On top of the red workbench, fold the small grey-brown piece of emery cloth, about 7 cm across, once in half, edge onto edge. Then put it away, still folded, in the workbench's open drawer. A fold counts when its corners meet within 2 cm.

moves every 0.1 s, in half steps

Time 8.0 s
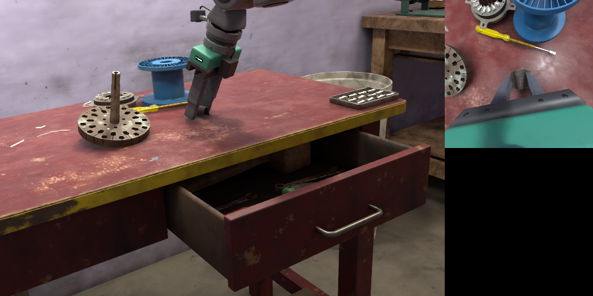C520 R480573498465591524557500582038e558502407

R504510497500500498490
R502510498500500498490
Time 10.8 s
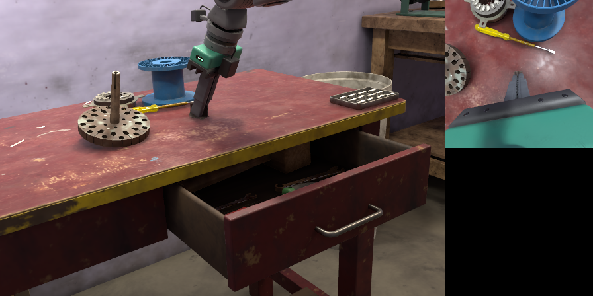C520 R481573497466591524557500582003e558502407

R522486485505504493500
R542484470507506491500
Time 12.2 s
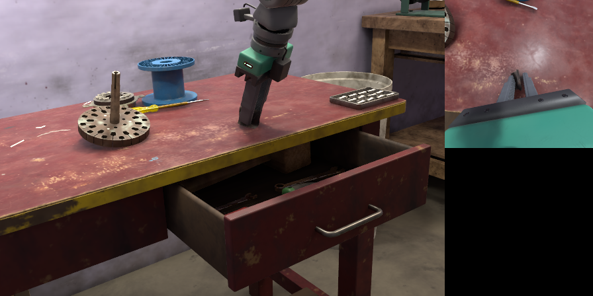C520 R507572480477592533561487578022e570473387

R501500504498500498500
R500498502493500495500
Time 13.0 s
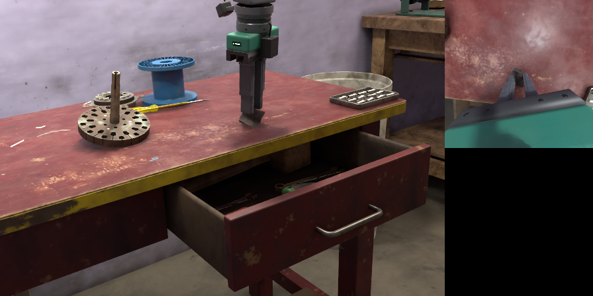C520 R508568481495600508557496582022e563485398

R520496526
R522496529498500500500
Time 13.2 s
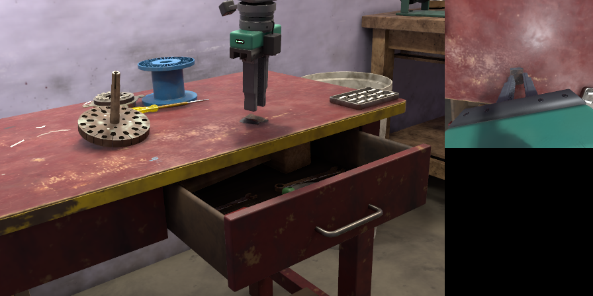C520 R511567484495600508558496582022e563487400

R520494526498504500500
R512496516498522500500
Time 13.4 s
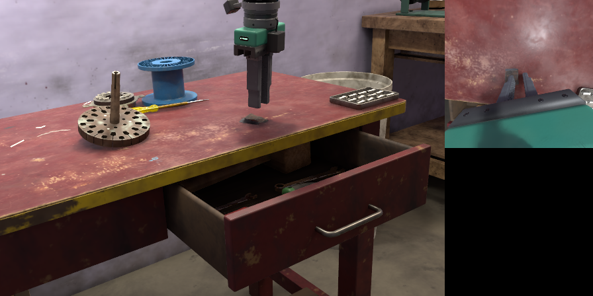C520 R512567486495600507560497580022e564488402

R505498507498542502500
R502500502499562504500
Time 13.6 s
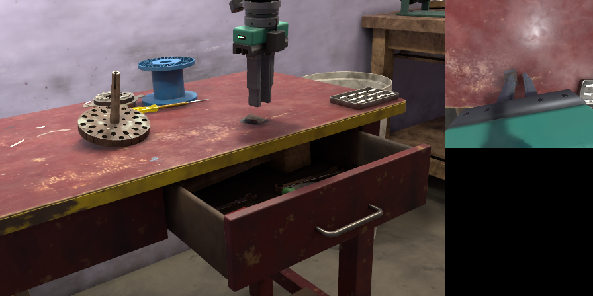C520 R513567487496600507573498569022e564489403

R500498502499576506500
R500498502497584506500
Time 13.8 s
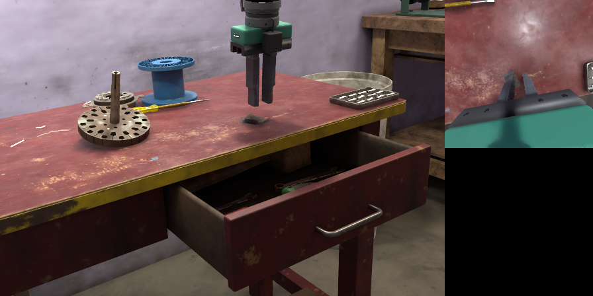C520 R513566487495600508589501545022e564489402

R500498502495588507500
R502498502495590507500
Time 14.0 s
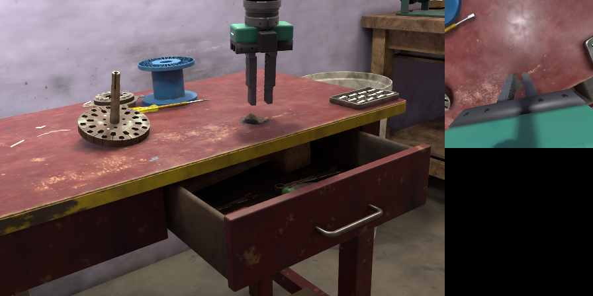C520 R513566487496600507599503515022e564489403

R502496500497592506500
R502496500497590506500
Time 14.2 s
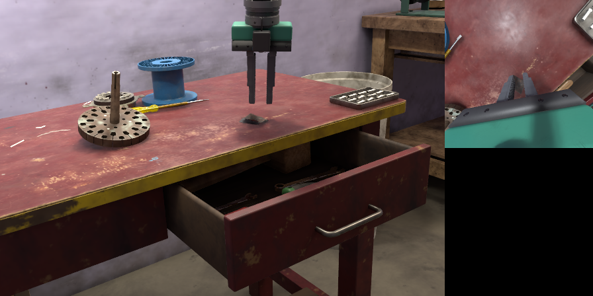C520 R513566487496600508598506482022e564489403

R500498502497586506500
R500498502497576506500
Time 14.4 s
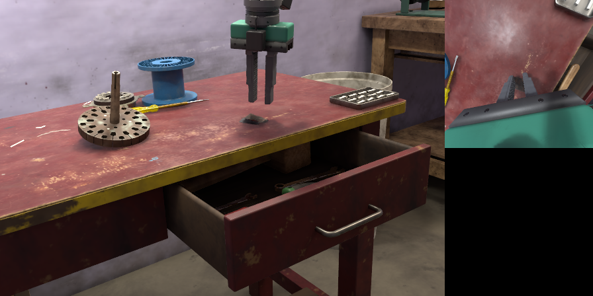C520 R513566487496600508588507454022e564489403

R500498500497564506500
R500498500499544504500
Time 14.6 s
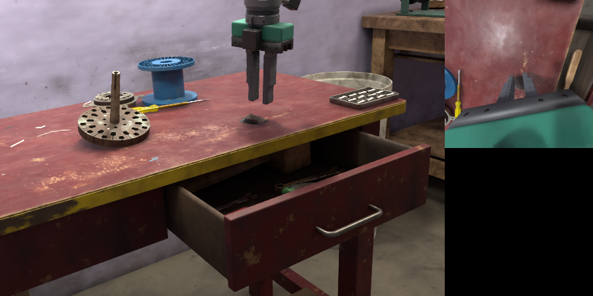C520 R513566487495600508577509436022e564489403

R500500500498528502500
R500500500
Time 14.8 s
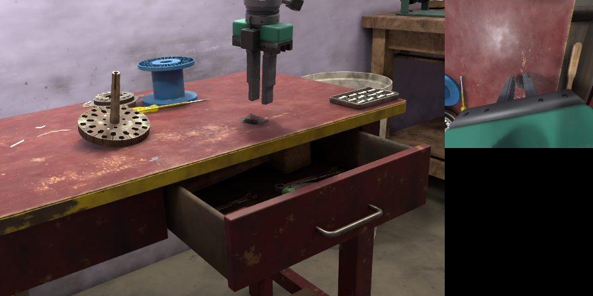C520 R513566487495600507571509430022e564489403

R502500500500504500500
hold
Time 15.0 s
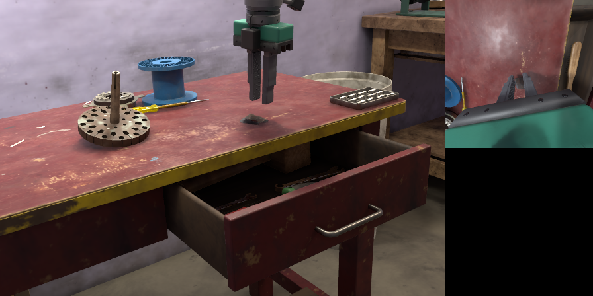C520 R513566487495600508571509430022e564489403

hold
hold
R497504492496502499500
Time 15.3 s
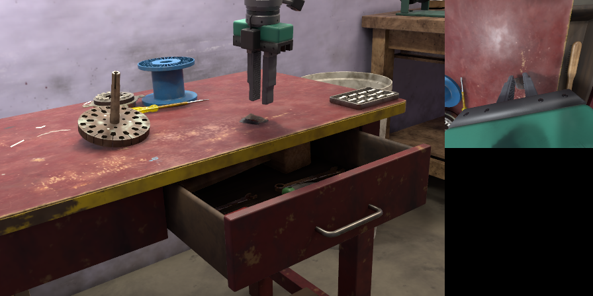C520 R513566487495600508571509430022e564489403

R492510483491506495500
R488524475489508493500
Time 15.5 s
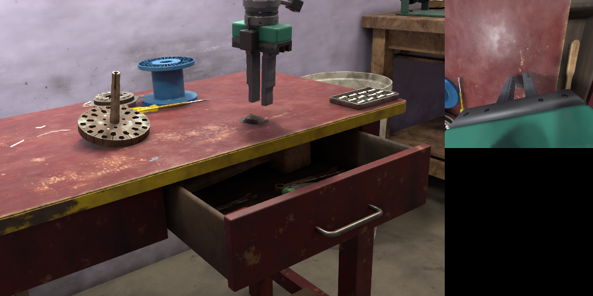C520 R513567486497600505570506428022e563490403

R490532475489508493500
R496534482
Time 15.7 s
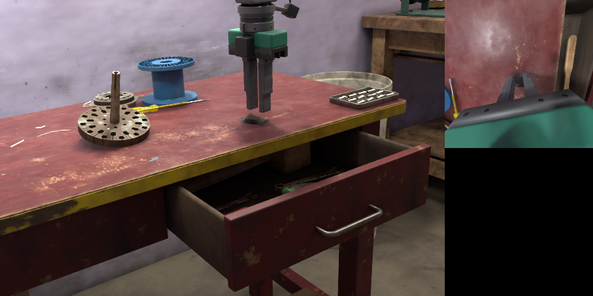C520 R512570483500600501567501426022e561493404

R497530494
R498524498
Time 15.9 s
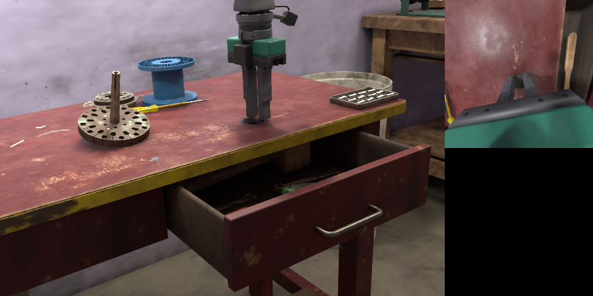C520 R511573482500600500567500426023e561494404

R500520500
R500514500
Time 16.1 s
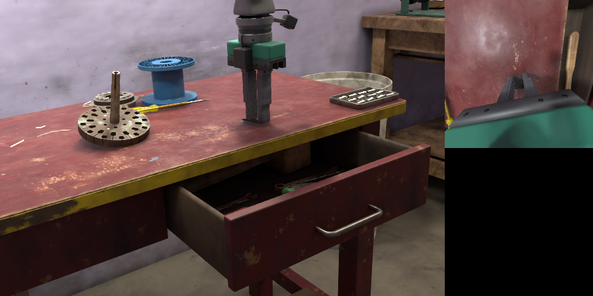C520 R511574482500600500567500426022e561494404

R500512500
R500502500
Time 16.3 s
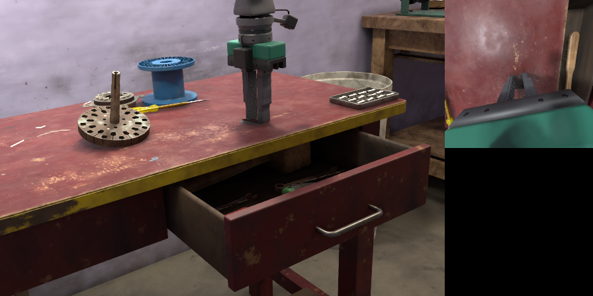C520 R511574482500600500567500426022e561494404

R500490498500500500540
R497480496500500500540
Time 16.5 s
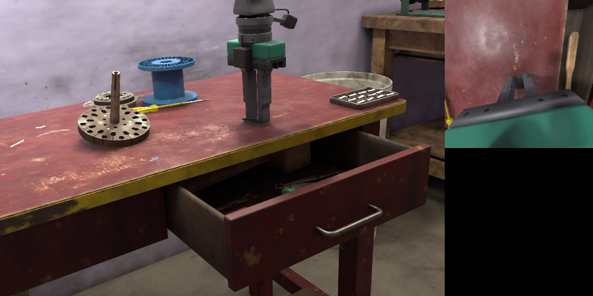C520 R511573482500600500567500426022e561494404

R495472495500500500540
R493474495500500500540
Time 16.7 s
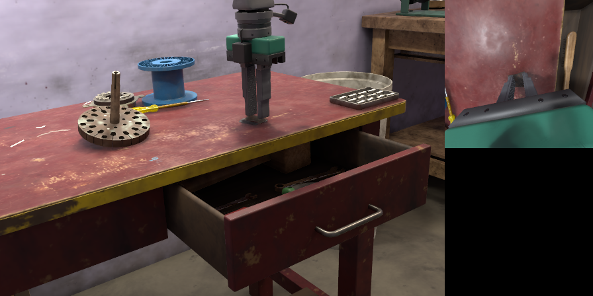C520 R511571482500600500567500426022e561493404

R493476495500500500540
R495484497500500500540
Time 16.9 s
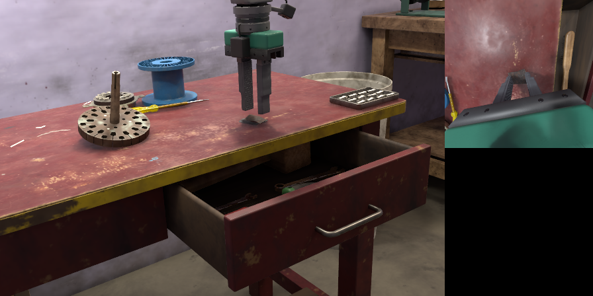C520 R510568481500600500567500426037e561492403

R500494498
hold
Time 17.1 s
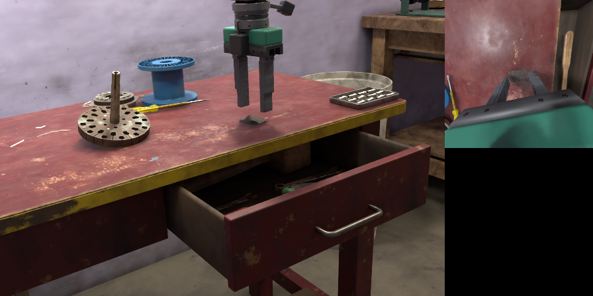C520 R510567481500600500567500426055e561492403

hold
R500500500
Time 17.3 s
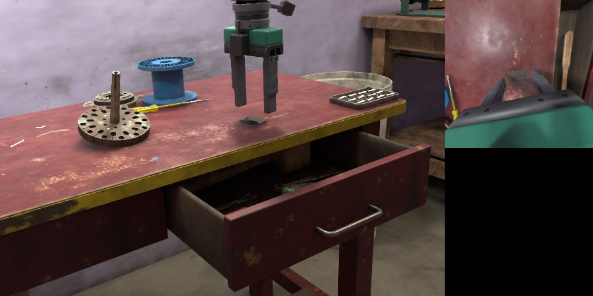C520 R510567481500600500567500426068e561492403

hold
hold
R500508500500502500497
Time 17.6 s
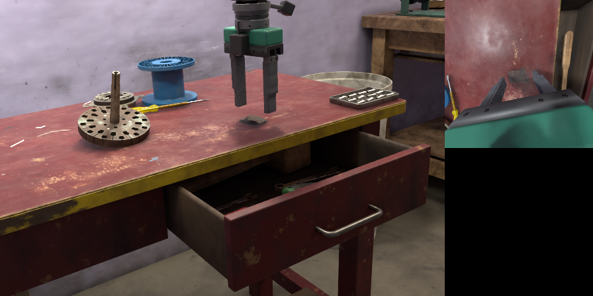C520 R510568481500600500567500426068e561492403

R500516500500502500496
R500524500500502500500
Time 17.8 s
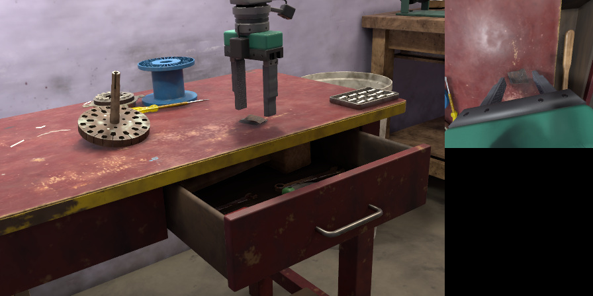C520 R510570481500600500566500425068e561492403

R500526500500502500500
R500524500
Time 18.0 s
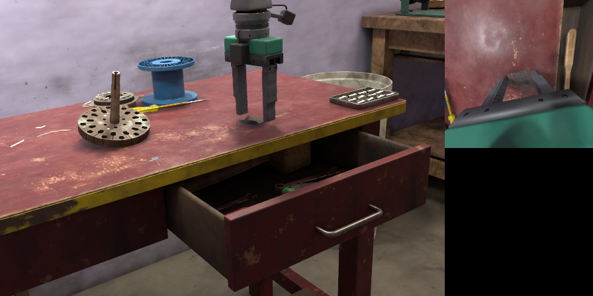C520 R510572481500600500566500425064e560493403

R500518500500500500493
R500512500
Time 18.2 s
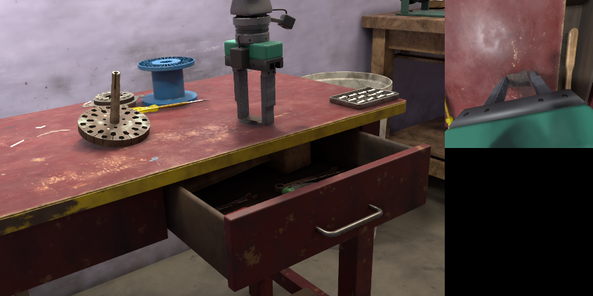C520 R510574481500600500566500425057e560493404

R500506500500500500493
R500504500
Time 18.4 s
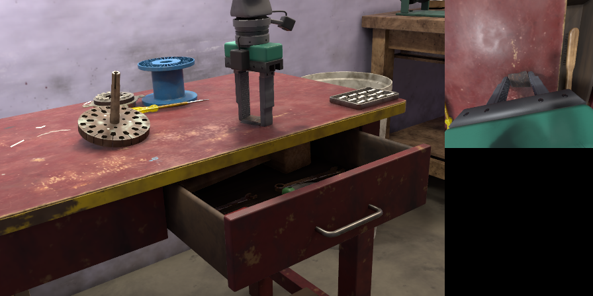C520 R510575481500600500566500425050e560494404

R500502500500500500493
R500504500
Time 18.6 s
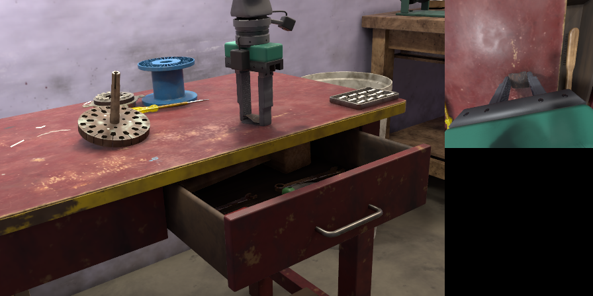C520 R510575481500600500566500425043e560494404

hold
hold
R500494500
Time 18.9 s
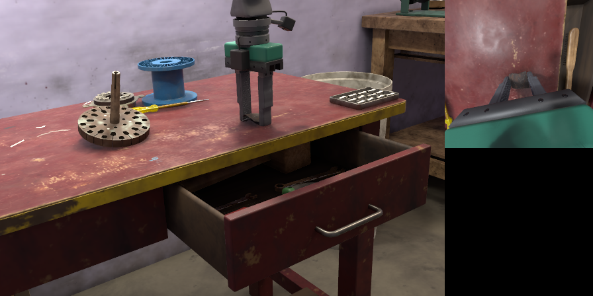C520 R510575481500600500566500425043e560494404

R502482498
R505462493
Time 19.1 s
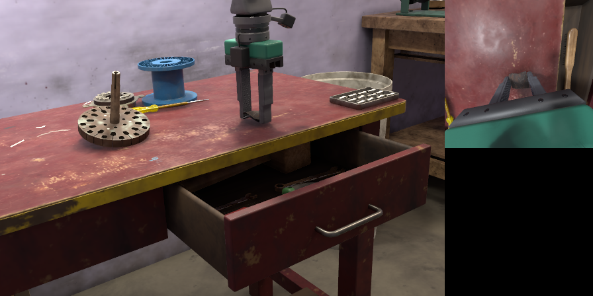C520 R510572481500600500566500425043e560493404

R508452487
R510458484
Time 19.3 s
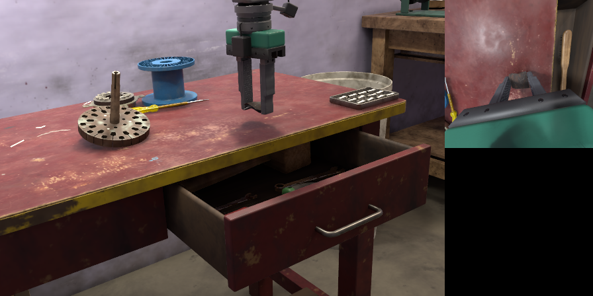C520 R511567479500600500566500425043e561490402

R508472487
R505486493
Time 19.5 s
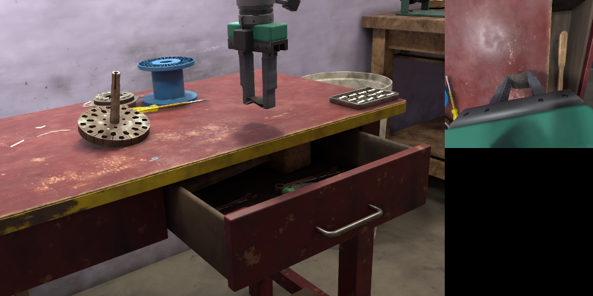C520 R512565478500600500566500425043e562487401

hold
hold
hold
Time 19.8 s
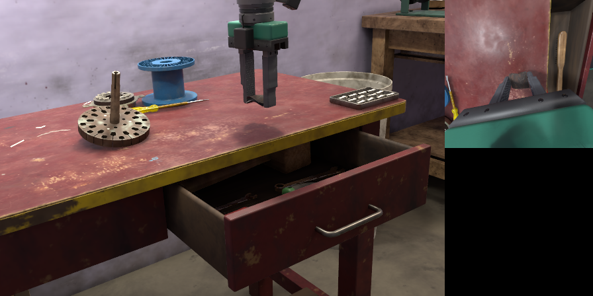C520 R512565478500600500566500425043e562487400

R502500486505490503500
R505498467509476505500
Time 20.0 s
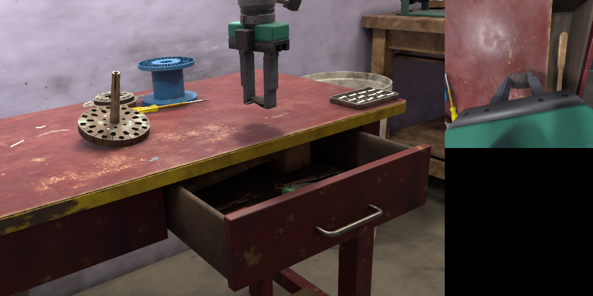C520 R512565476499600502569502428043e563485399

R514496440511458505500
R519498417510442503500
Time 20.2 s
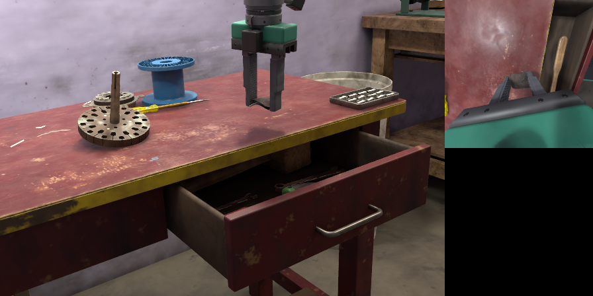C520 R514565469497600506580506441043e566478393

R521498402504430499500
R520496400499428494500
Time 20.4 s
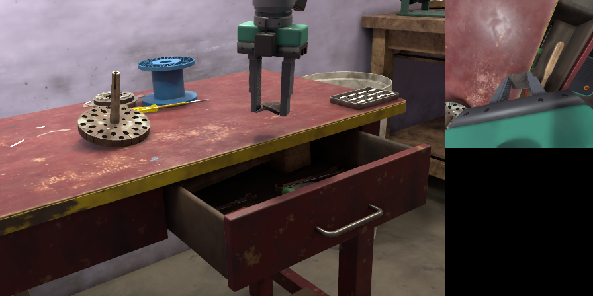C520 R516564459495600507593507463043e570470385

R519506406495426493500
R518516415493428491500
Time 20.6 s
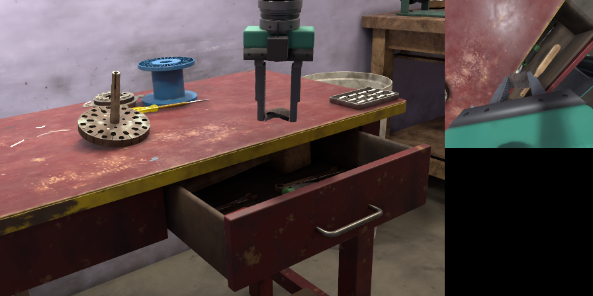C520 R518565450496600505599504489043e573466379

R515546433493428491500
R509578452493426493500
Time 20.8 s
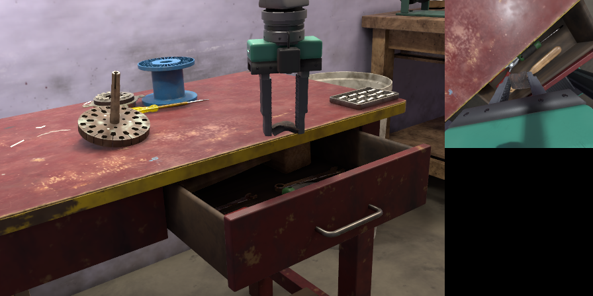C520 R519571443499600502599501515043e574465376

R505606475495428497500
R503620492498434498500
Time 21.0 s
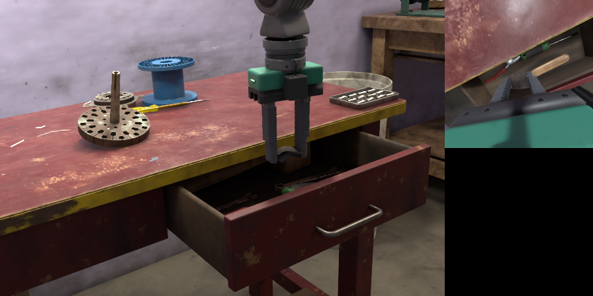C520 R520582441500600500592500539043e572467378

R500616498500454500500
R500598502500474500500
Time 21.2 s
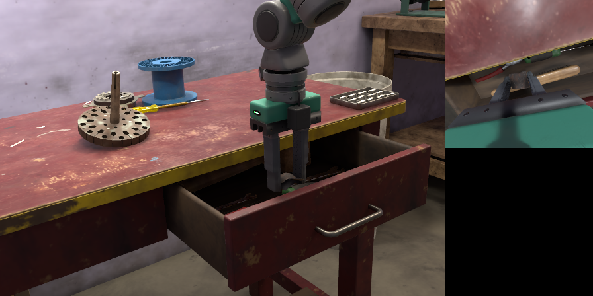C520 R520594441500600500585500552043e569472381

R500574502
R498552502
